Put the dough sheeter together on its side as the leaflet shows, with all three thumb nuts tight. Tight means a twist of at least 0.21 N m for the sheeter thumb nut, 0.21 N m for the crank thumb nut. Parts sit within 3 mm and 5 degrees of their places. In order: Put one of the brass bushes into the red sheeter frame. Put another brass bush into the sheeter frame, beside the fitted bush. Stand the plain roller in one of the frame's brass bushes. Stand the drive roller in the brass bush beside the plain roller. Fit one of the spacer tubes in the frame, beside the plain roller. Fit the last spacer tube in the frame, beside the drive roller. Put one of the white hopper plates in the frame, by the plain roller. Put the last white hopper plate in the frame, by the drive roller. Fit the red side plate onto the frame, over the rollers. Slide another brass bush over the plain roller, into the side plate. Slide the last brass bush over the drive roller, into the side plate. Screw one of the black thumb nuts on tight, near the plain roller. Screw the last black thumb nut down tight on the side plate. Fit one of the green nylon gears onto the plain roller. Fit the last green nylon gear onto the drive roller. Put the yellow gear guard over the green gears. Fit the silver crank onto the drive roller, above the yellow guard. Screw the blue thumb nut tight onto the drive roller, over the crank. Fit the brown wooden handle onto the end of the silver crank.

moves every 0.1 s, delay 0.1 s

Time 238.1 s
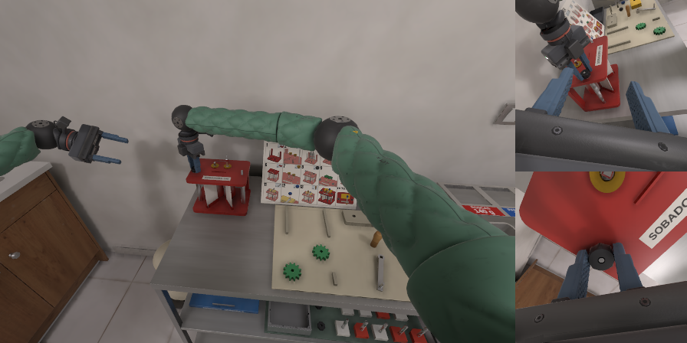C536 R434629431501600500574500433030e550564376 L387592405595530509490555417065e317574274

hold
R501499497500504500500
R501499497500510500500
R501499497500514500500e487503499
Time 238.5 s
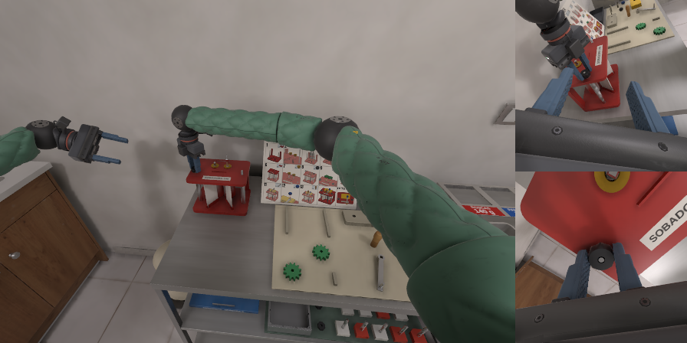C536 R434629431501600501572500431029e550564376 L387592405595530509490555417065e317574274

R502499498500514500500
R502499498500514500500
R502498498500514500500 L502498499
R503498498500511500500
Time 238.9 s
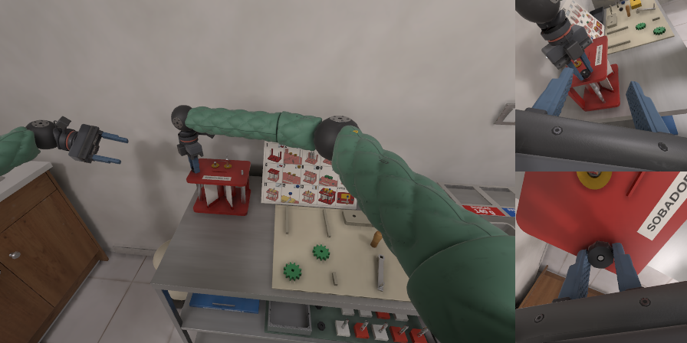C536 R434629430500600501558500418029e551564376 L387592405595530509490555417065e318574274

R503498499
hold
hold
R503498499500501500514
hold
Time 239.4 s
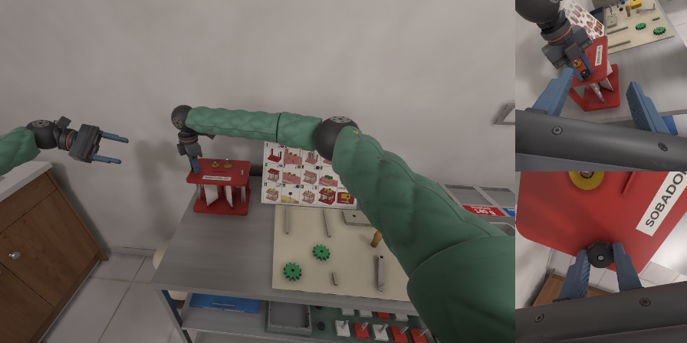C536 R434629430500600501553500415029e551565376 L387592405595530509490555417065e318574274

hold
hold
hold
hold
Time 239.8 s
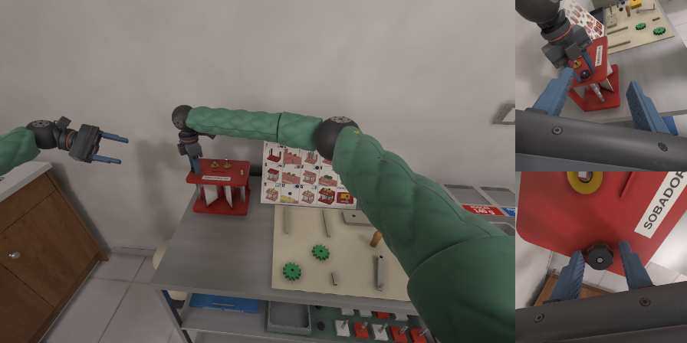C536 R434628431500600501552500415043e550565376 L387592405595530509490555417065e317574274

R501487499
R504473498500499500507
R518459495500497500500
R534456491499494500500e524484501
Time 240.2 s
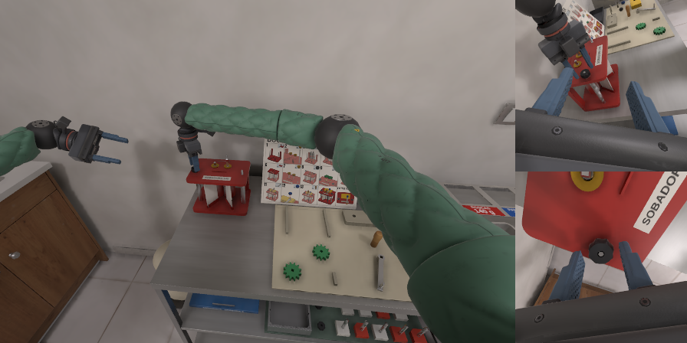C536 R435624430500600501553500415043e551562376 L387592405595530509490555417065e318574274

R550462489499491500500e539484500
R560474487500488500500
R566487485500487500500
R567497483499487500500e555503492
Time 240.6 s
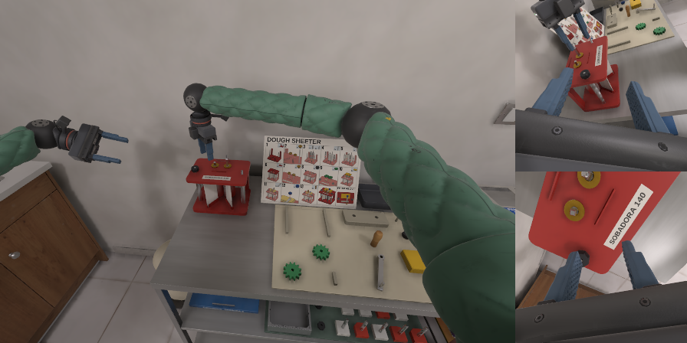C536 R452609427500600501562501422050e570555376 L387592405595530509490555417065e317574275

R567503484499487500500
R569506485499487499500
R569509484499487499500
R569510484499487500500e554507480
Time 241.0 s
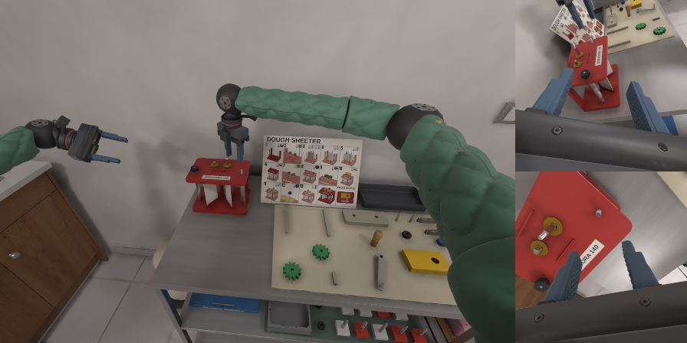C536 R479609421500600501576501435050e597555371 L387591406595530509490555417065e317574274

R569512484499487500500
R568513484499487500500
R568514483499487500500e549508472
R567514483499487500500
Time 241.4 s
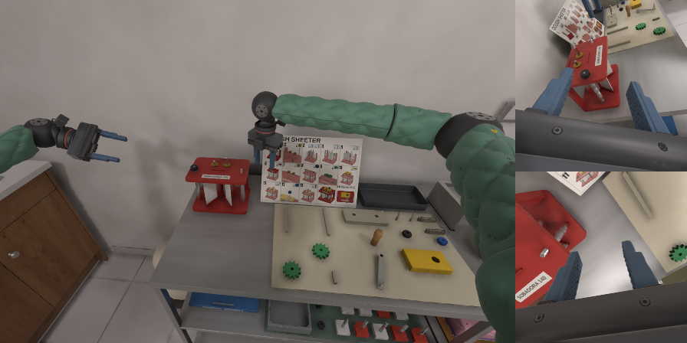C536 R506613415500600500586500450050e622557360 L386590406595530509490555417065e316573275

R567516483500487500500
R567519483500487499500
R566516484500487499500
R564515485499488500500e538503464
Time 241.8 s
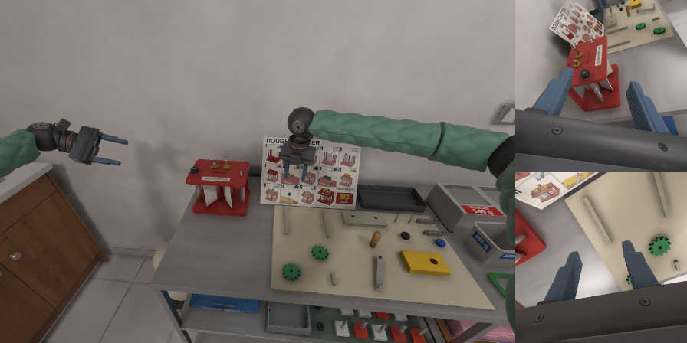C536 R533623408500600500594500467050e644562344 L386593406595530509490555417065e316574275

R565515485499487500500e537500462
R563513484500487500500
R564514484500487500500
R564515484500488500500
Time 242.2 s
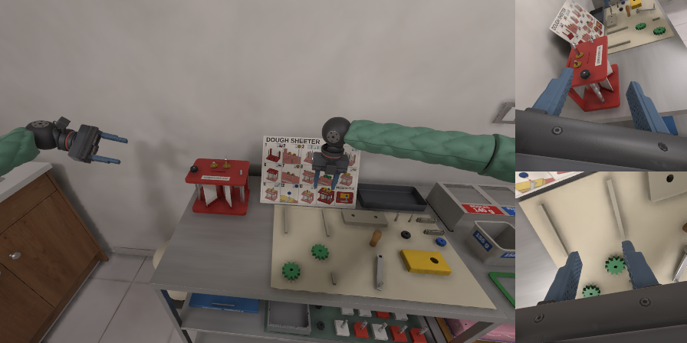C536 R559628402500600500599500485050e661561326 L386592406595531509490555417065e316574275

R565514484500488499500
R565513485500488499500
R565513486499487500500
R565514486499487500500
